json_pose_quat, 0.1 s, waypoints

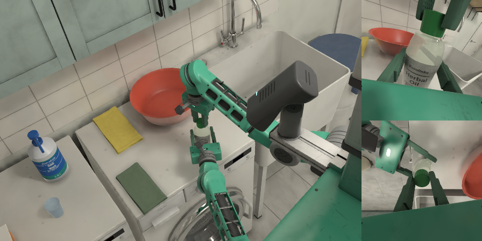R 650 -142 217, 0 0 -100, 99 11 0, 34. L 666 -155 151, 79 -62 0, -62 -79 0, 66. Base. Camera -84 491 1285, 55 -41 -73, -69 -71 -12
{"right": {"position": [0.650, -0.142, 0.217], "rotation": [0.002, 0.668, 0.744, -0.001], "gripper": 0.034}, "left": {"position": [0.666, -0.155, 0.151], "rotation": [0.232, 0.668, -0.232, 0.668], "gripper": 0.066}, "base": [0.000, 0.000, 0.000]}

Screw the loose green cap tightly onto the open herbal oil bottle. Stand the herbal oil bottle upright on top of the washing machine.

{"right": {"position": [0.650, -0.143, 0.213], "rotation": [0.001, 0.807, 0.590, -0.002], "gripper": 0.021}, "left": {"rotation": [0.231, 0.668, -0.231, 0.669], "gripper": 0.035}, "base": [0.000, 0.001, 0.000]}
